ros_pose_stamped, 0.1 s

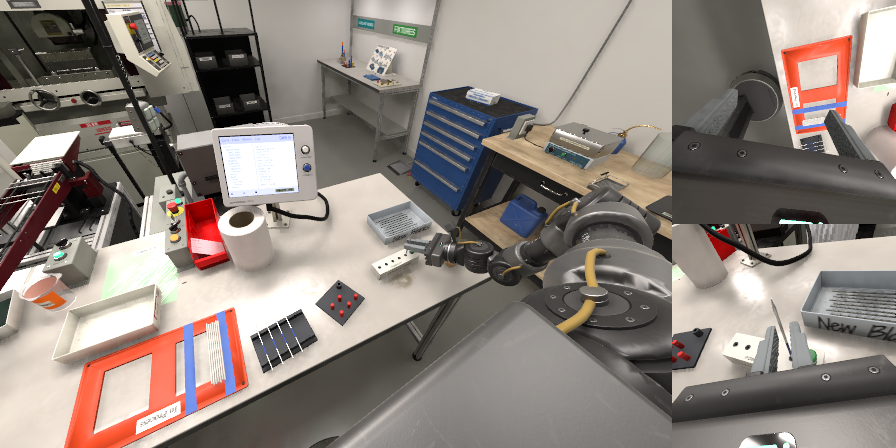R 478 -546 95, 86 37 -35, 40 -92 0, 16. L 420 402 348, 1 -1 -100, 87 -50 1, 110. Base. Camera 121 -42 722, 62 -37 -69, -51 -86 0
right_pose: {position: {x: 0.4781, y: -0.5459, z: 0.0952}, orientation: {x: -0.805, y: -0.166, z: -0.558, w: 0.116}}
right_gripper: {position: 0.0159}
left_pose: {position: {x: 0.4204, y: 0.4020, z: 0.3481}, orientation: {x: 0.866, y: 0.501, z: 0.000, w: 0.005}}
left_gripper: {position: 0.1100}
base: {forward: 0.0000, left: 0.0000, turn_left: 0.000}

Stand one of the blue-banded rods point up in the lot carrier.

right_pose: {position: {x: 0.4784, y: -0.5460, z: 0.0952}, orientation: {x: -0.806, y: -0.166, z: -0.557, w: 0.116}}
right_gripper: {position: 0.0166}
left_pose: {position: {x: 0.4208, y: 0.4020, z: 0.3481}, orientation: {x: 0.866, y: 0.501, z: 0.000, w: 0.005}}
base: {forward: -0.0001, left: 0.0000, turn_left: 0.000}
